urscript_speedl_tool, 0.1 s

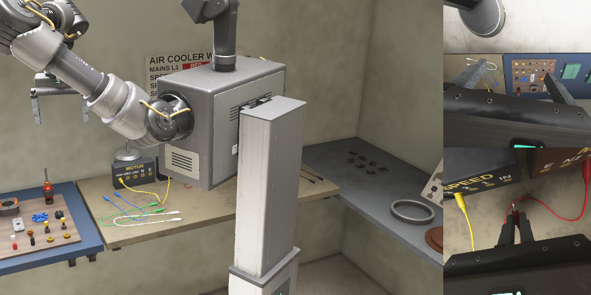R -100 907 1891, -13 96 25, 90 0 44, 11. L -415 463 1267, 0 100 0, -97 0 -22, 110. Base. Camera 969, 1 39 92, 100 -2 0

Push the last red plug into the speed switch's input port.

speedl(in_tool([0.061, -0.002, 0.045, 0.08, -0.52, 0.01]), a=5) # right
rq_move(239) # right
speedl(in_tool([0.000, 0.000, 0.000, 0.00, 0.00, 0.00]), a=5) # left
rq_move(0) # left
set_base([0.000, 0.000, 0.00])
